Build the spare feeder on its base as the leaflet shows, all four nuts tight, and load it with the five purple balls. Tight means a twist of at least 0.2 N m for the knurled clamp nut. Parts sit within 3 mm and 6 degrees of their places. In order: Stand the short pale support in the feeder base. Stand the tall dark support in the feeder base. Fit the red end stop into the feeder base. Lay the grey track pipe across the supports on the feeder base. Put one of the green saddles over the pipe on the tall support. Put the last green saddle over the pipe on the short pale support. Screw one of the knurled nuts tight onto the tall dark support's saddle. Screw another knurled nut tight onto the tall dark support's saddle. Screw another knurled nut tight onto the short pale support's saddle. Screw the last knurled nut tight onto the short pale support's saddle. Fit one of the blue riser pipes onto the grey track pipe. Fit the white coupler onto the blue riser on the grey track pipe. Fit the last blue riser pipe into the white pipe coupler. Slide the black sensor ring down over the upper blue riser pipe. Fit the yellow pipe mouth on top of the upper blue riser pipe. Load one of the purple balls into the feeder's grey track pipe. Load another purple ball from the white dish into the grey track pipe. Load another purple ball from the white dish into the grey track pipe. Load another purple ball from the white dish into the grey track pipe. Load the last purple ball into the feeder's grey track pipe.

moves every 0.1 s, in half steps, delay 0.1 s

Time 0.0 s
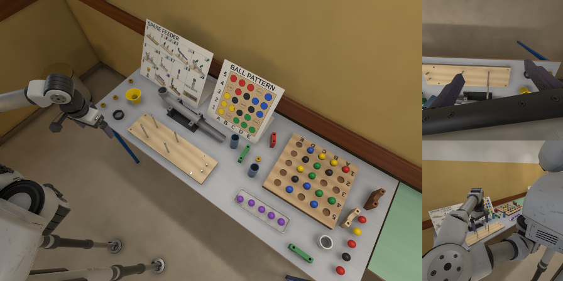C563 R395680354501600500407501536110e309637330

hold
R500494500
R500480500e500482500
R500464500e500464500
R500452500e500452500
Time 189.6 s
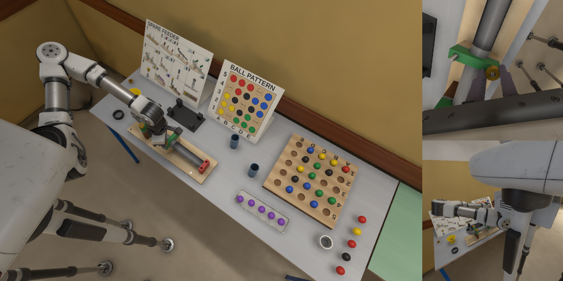C563 R448723363500600500481500402025e369637398

R501500498500612500500
R501500498500596500500
R501500498500576500500
R501500498500566500500
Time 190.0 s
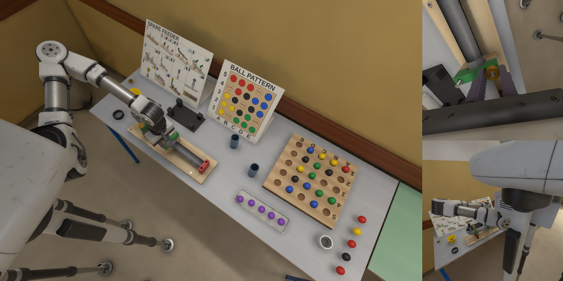C563 R448723363500600500423500437025e370636398

R501500498500564500500e500504500
R503500500500564500500
R503500500500564500500
R503500500500564500500
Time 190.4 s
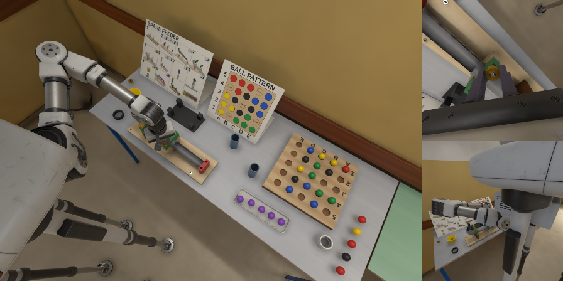C563 R448723363500600500403500477025e370636398

R503500500500560500500
R503500500500548500500
R500500500500484500500
hold
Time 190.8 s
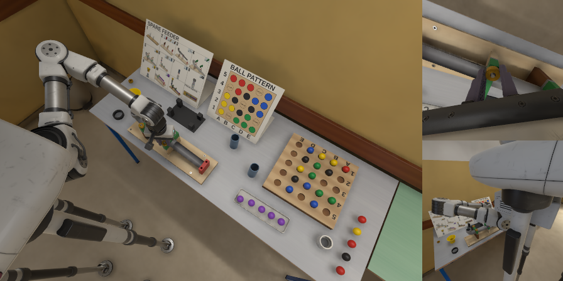C563 R448723363500600500400500506025e370635398

hold
hold
hold
R502500501500518500500
R502500501500534500500
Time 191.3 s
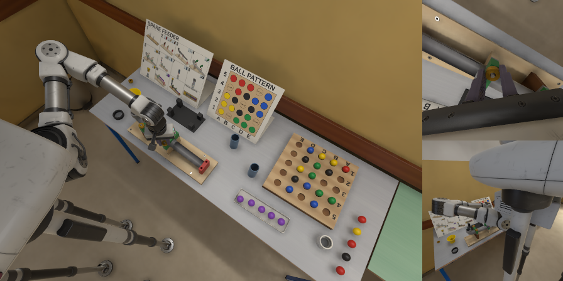C563 R448723363500600500400500492025e370635398

R502500501500538500500
R500500500501532498500
R500500500501518498500
R500500500500508500500
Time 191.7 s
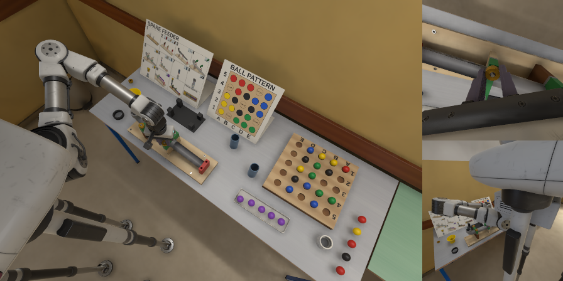C563 R448723363500600501401500516025e370635398

hold
hold
R500500500500516500500
R500500500500532500500
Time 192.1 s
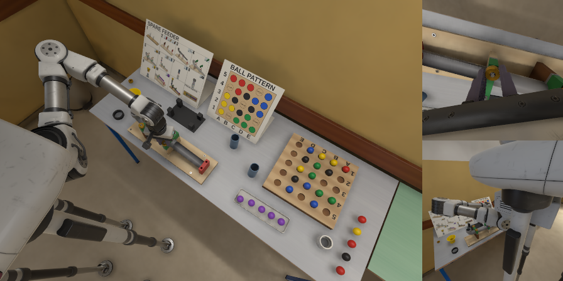C563 R448723363500600501402500518025e370635398

R500500500500536500500
R500500500500530500500
R500500500500518500500
hold
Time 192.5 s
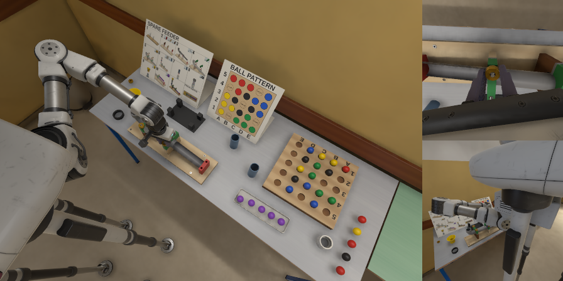C563 R448723363500600500407500538025e370634398

hold
R500500500500502500518
hold
hold
hold
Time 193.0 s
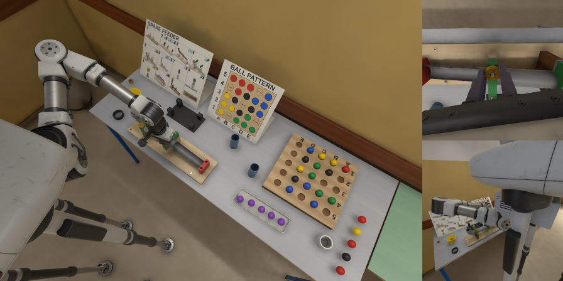C563 R448723363500600500409500540037e370634398

R500496500
R500480500
R499458502
R493426512500494500500
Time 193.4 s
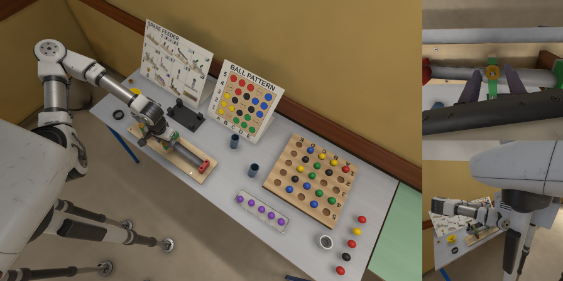C563 R448721363500600500409500541043e369632397

R483404530500486500500
R467414558500472500500e423468461
R453442583499460502500e409516468
R442476603499452502500e411536469
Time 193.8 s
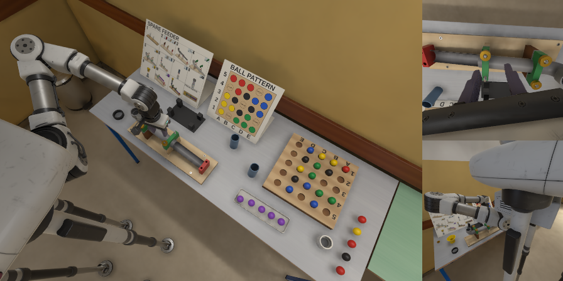C563 R444705369501600501405500531043e359625391

R437500612500446500500
R434514612500444500500
R436520611500446500500
R436524613502446501500
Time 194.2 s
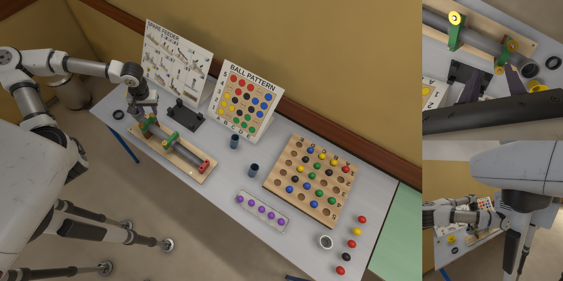C563 R430703394501600500401501490043e339631383

R436526613502446501500
R436530611500448500500
R437532609500448500500
R437536609502448501500
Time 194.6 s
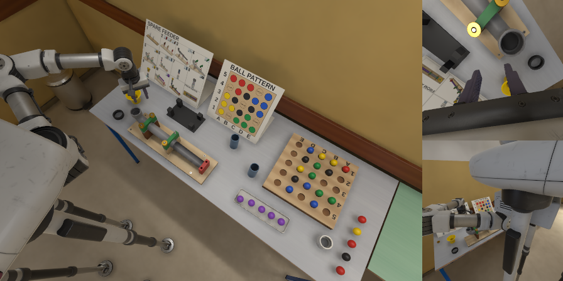C563 R418708415501600500409501457043e335634380

R440538609502448501500
R440542609502448501500
R438544607502448501500
R439548606502448501500
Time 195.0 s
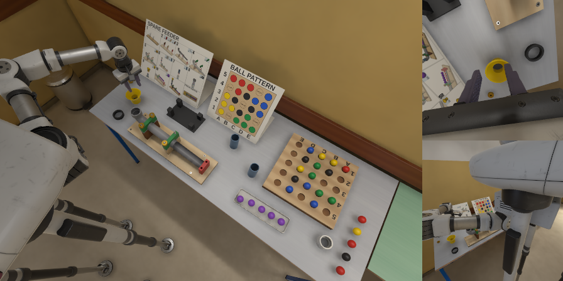C563 R404715437500600500432500427043e335639382

R441548607502448501500
R442550606502450501500
R443554601502452501500
R451556589502458501500
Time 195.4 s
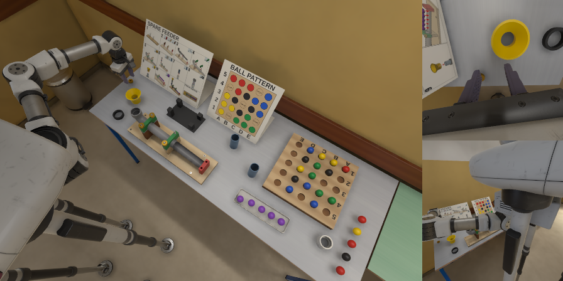C563 R390726462500600500467500406043e343650389

R459554573502466501500
R477546546503478500500
R491538524503488500500
R499522507
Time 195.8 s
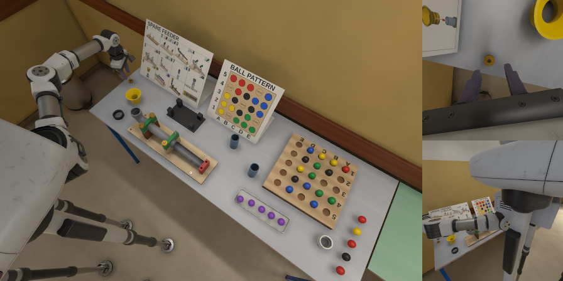C563 R382736475501600500489500401043e351658393

hold
hold
hold
R503512503
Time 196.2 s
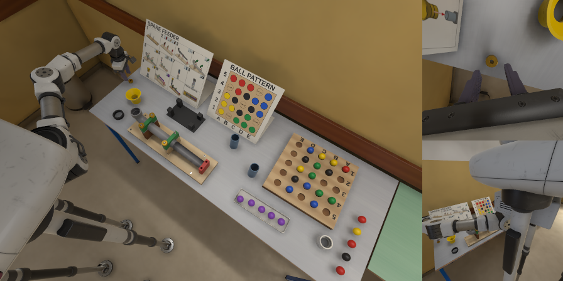C563 R382738475500600500490501401043e351659393

R506526502
R507540501499502502500
R507546501
R506540500
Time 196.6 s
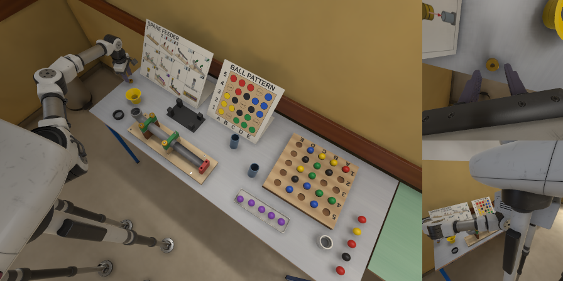C563 R383744476500600500489500401043e354663394

R500528500
R500514500
hold
hold
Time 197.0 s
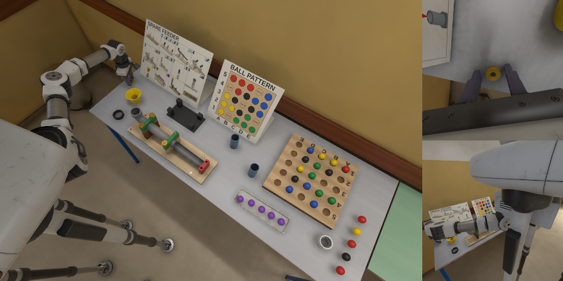C563 R383749476500600500489500401043e355665394

R500500500500500500460
R500500500500500500460
R500500500500500500460
hold
R500500500500500500464
hold
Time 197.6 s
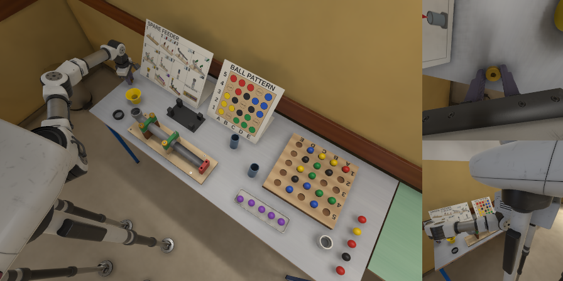C563 R383749476500600500489500401025e355665394

hold
hold
R500482500
R503462497500498500500
R514436486500490500500
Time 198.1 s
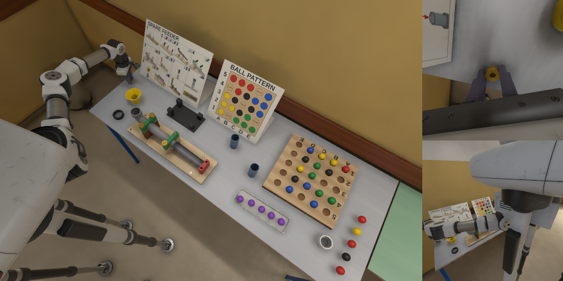C563 R384746476500600500489500401025e353663394

R533426470500478500500
R554434451500464500500
R572454433500454500500
R581470422500448500500
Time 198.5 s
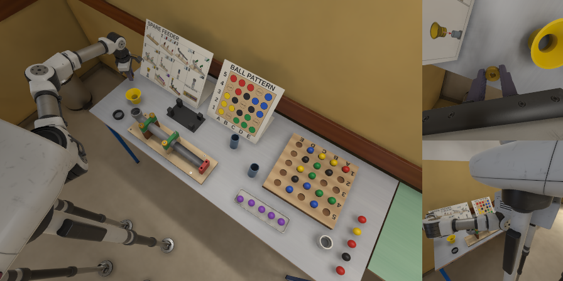C563 R394733466500600501513501401025e348652392

R584476416500444500500
R581478414498444499500
R579478412498444499500
R576478413500444500500
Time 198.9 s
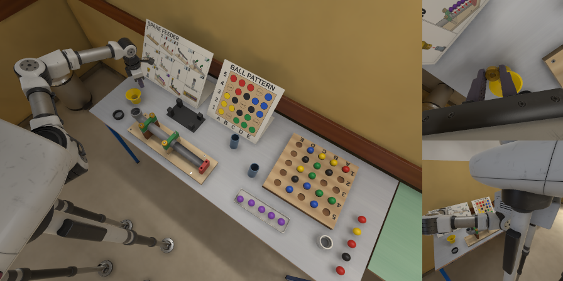C563 R411728449500600500551500414025e347645390

R576480410500444500500
R573480407500444500500
R569480406498444499500
R567478405498444499500
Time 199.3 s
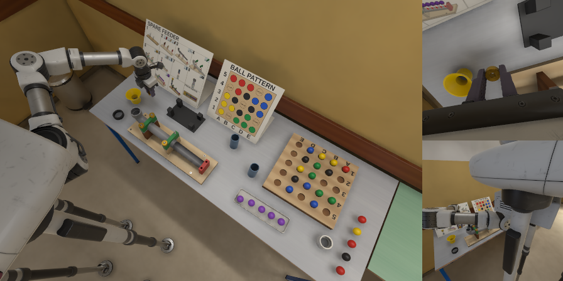C563 R427724429500600500580500441025e350638391

R566478404500442500500
R564478402500442500500
R561478403500444500500
R558480400500444500500
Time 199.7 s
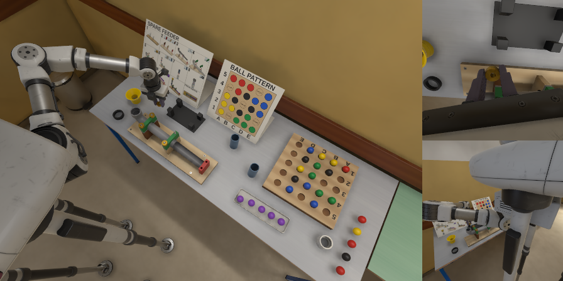C563 R439720411500600500596500473025e355633392

R557480399500444500500
R554478399498444499500e549480510
R553478400498446499500e547506516
R545482412500452500500e545514517
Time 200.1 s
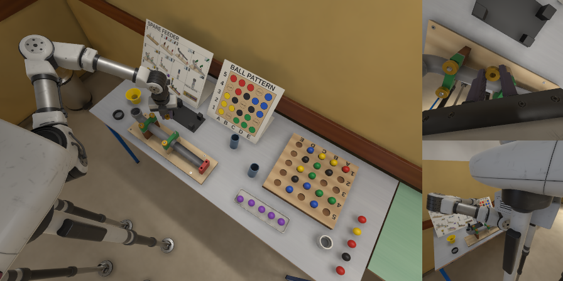C563 R452715388500600500599500517025e367628395

R538486427500460500500
R527490447500470500500
R517494465500480500500
hold
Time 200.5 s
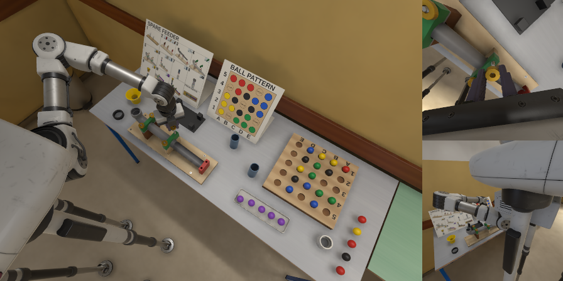C563 R458713376500600500592500539025e375627397

R501498496
hold
R500500500
hold
R500504503
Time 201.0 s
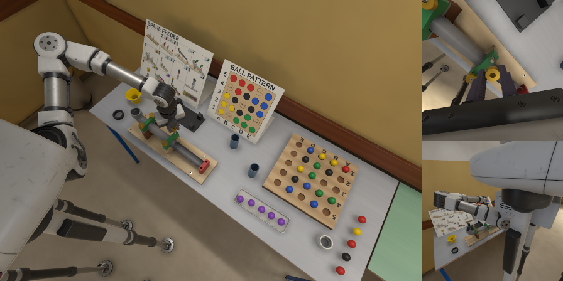C563 R459713375500600500592500540025e375627397

R499508504
R499512504
R497512503
R499510502
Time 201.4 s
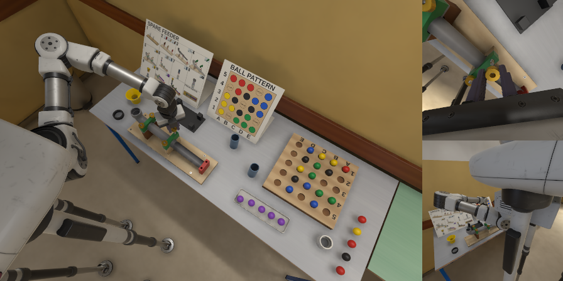C563 R458715376500600500592500540025e375628397

R499510504
R499510504
R500512503
R500512503
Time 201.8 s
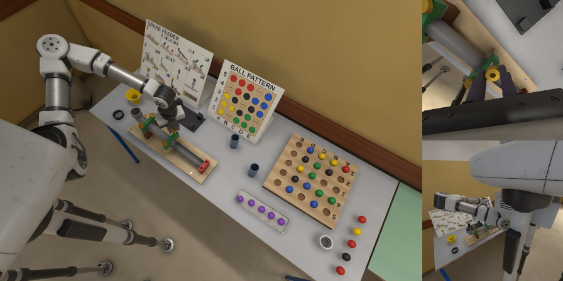C563 R458717376500600500592500540025e375629397

R499512502
R499510502
R500510500
R500512500
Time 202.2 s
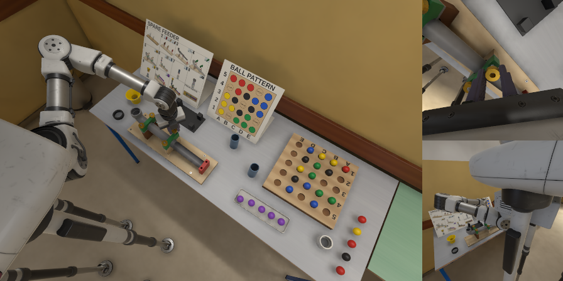C563 R458720377500600500592500540025e376631398

R500512500
R500512500
R500512500
R500512500
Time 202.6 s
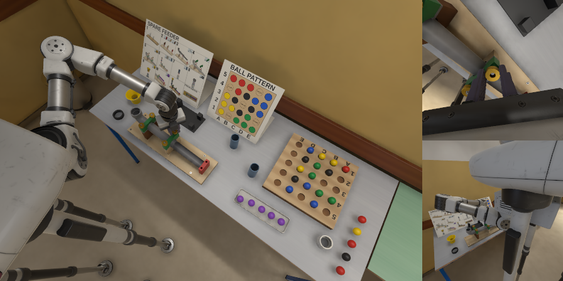C563 R458722377500600500592500540025e376632398

R500512500
R501512498
R500500500
hold
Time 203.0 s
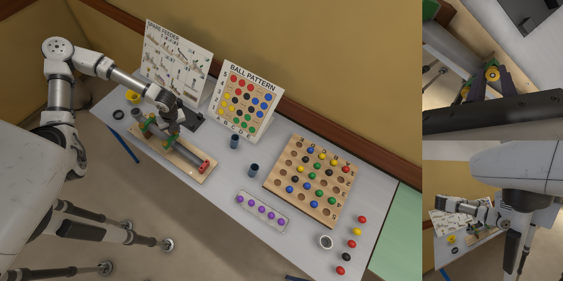C563 R458723377500600500592500540025e376632399

hold
hold
hold
hold
R501500498500524500500
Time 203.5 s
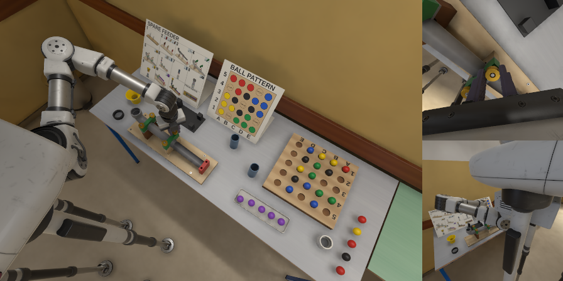C563 R458723377500600500592500540025e376632398

R501502498500552500500
R501502498500582500500
R501502498500604500500
R501502498499614502500
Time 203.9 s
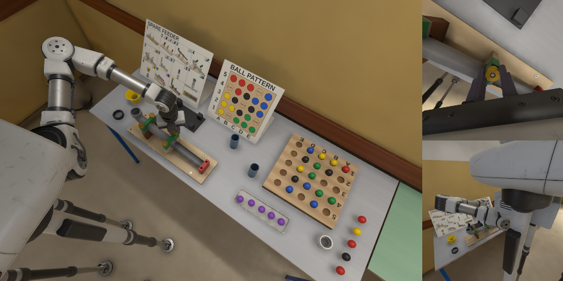C563 R458723377500600501600500498025e376633399

R501502498499616502500
R501502498497616500500
R501502498498616499500
R501502498500614500500
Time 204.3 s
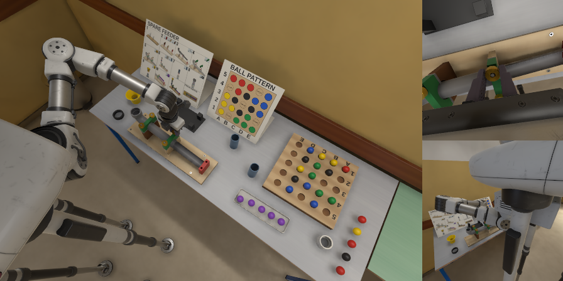C563 R458723377500600500573500432025e376634399

R501502498500616500500e497514503
R501502498500616500500
R501502498500616500500
R501502498499616502500
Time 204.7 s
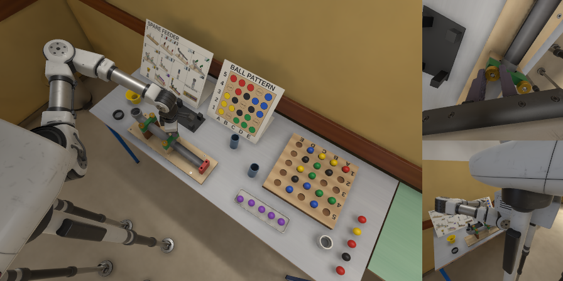C563 R458723377500600501489501401025e375636399

R501502498499616502500
R501502498498616499500
R501502498498616499500
R501502498499614502500
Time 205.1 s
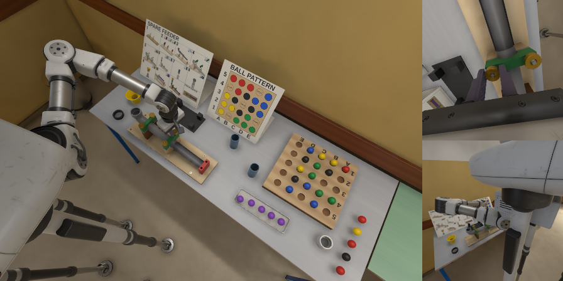C563 R458723377500600500419501442025e375636399

R501502498499614502500e497512503
R501502498500616500500
R501500498500616500500
R501502498499616502500
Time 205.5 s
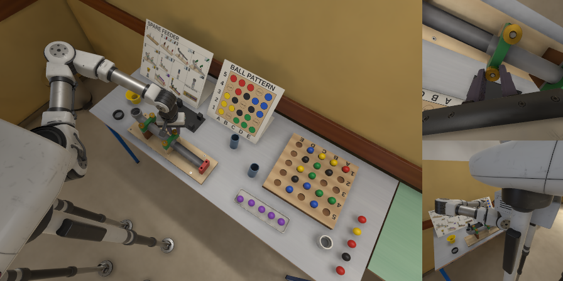C563 R458723377500600501402500520025e375638399

R501502498499616502500
R501502498500616500500
R501502498500612500500
R501500498500594500500
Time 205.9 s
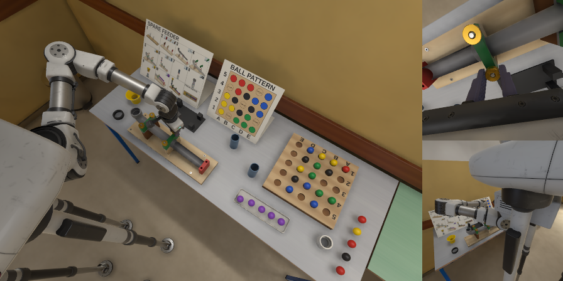C563 R458723377500600501449500586025e375638399

R501500498500572500500
R501500498500548500500
R501502498500530500512e499510502
R501500498500518500500
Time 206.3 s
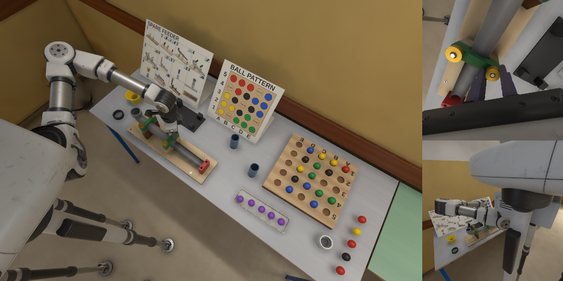C563 R458723377500600500493500600025e374638399

hold
R501500498500504500500
hold
hold
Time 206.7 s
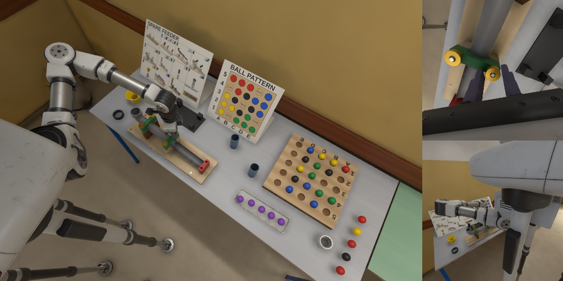C563 R458723377500600500500500600037e374639400

hold
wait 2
R500500500500476500500
R500500500500448500500
R500500500500422500500
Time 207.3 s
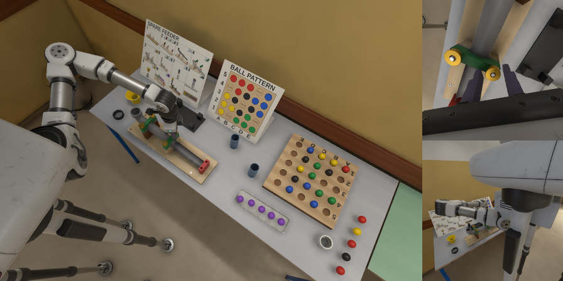C563 R458723377500600500488500599037e374639400

R500500500500404500500
R500500500500394500500
R500500500500392500500
R500500500500392500500
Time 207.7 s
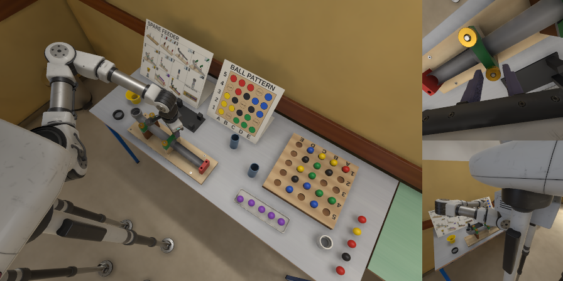C563 R458723377500600500434500575037e375638400

R500500500500392500500
R500500500500392500500
R500498500500392500500
R500498500500392500500
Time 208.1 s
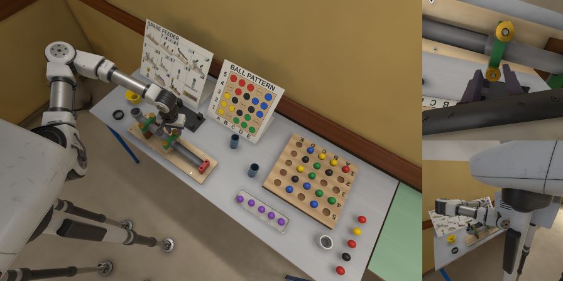C563 R458723377500600500400500507037e375638400

R500500500501392498500
R500500500501392498500
R500500500500392500500
R500500500500392500500
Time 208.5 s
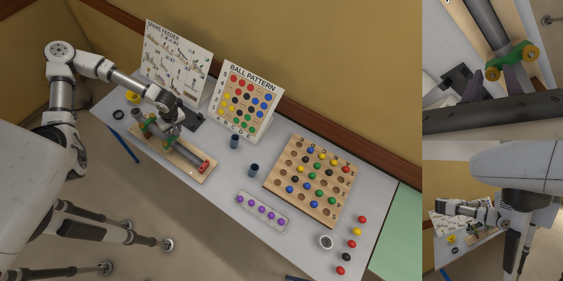C563 R458723377500600500431500428037e375637399

R500500500500392500500
R500500500500392500500
R500500500500392500500
R500500500501392498500
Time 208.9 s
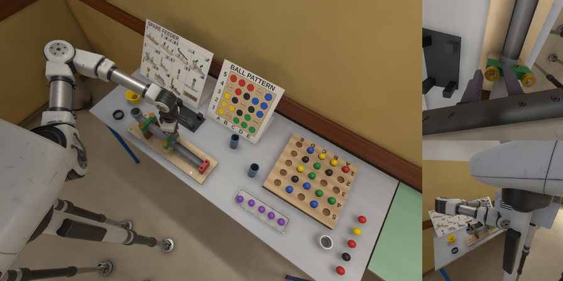C563 R458723377500600500502500400037e375636399

R500500500501392498500
R500500500500392500500
R500500500500392500500
R502498501500392500500
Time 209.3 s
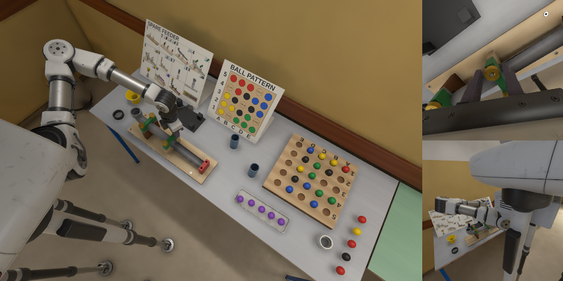C563 R458723377500600500572500431037e375635399

R500498500500392500500e505486497
R500500500500392500500
R500502500500392500500
R500500500500392500500
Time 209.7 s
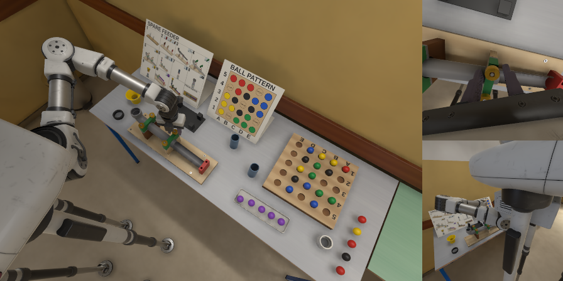C563 R458723377500600500600500502037e376633399

R500500500500394500500
R500500500500412500500
R500500500500434500464
R500500500500460500500
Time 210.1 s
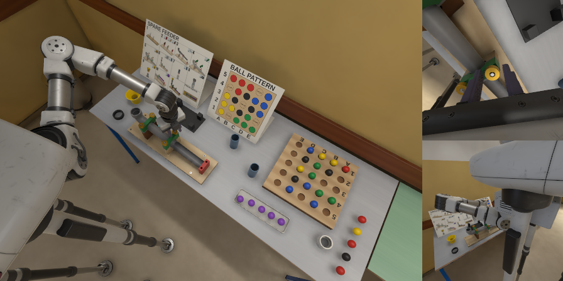C563 R458723377500600500576500565037e376631398

R498500499500482500500
hold
R500500500
hold
